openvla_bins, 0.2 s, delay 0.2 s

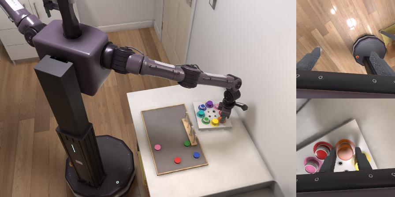R 435 112 1541, -2 63 77, -32 73 -61, 41. L -570 -509 1653, -2 64 77, 92 30 -23, 110. Base. Camera 1302, 2 -64 -77

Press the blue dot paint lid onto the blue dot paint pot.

118 132 112 128 137 139 95 128 128 128 128 128 128 255 128 128 128
